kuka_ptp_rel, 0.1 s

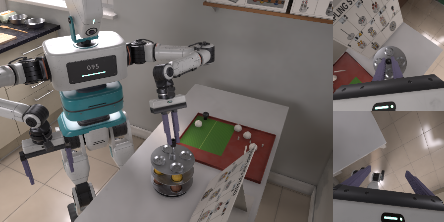R joints 112 55 -115 116 -81 79 -124, 408 -251 939, 0 0 -100, 1 -100 0, 128. L joints 100 49 -89 115 -103 83 62, 511 191 1020, 42 -3 -91, -8 -100 0, 20. Torso joints 363. Base. Camera 1292 -236 1758, -74 37 -56, 44 90 2

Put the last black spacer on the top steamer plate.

R: PTP_REL {A1 0.09, A2 0.12, A3 0.01, A4 0.19, A5 -0.03, A6 0.03, A7 0.09}
L: PTP_REL {A1 -0.66, A2 0.30, A3 -0.26, A4 0.52, A5 -0.81, A6 -0.46, A7 0.34}
L: GRIP(16.0)
